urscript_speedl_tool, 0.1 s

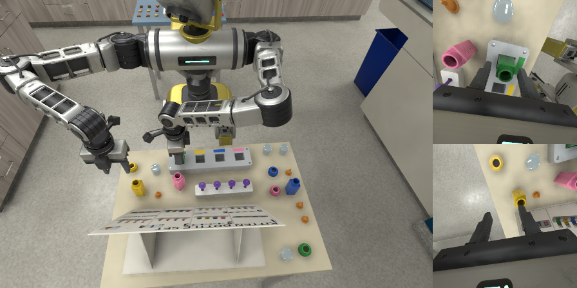R -291 626 359, 0 100 1, 100 0 6, 52. L -120 703 465, 0 100 0, -9 0 100, 52. Base. Camera 1614, 2 81 59, 100 -2 0

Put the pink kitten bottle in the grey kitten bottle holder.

speedl(in_tool([0.001, 0.072, 0.019, 0.00, 0.00, 0.18]), a=5) # right
rq_move(135) # right
speedl(in_tool([-0.172, -0.060, -0.075, 0.00, 0.00, 0.00]), a=5) # left
rq_move(135) # left
set_base([0.000, 0.000, 0.00])
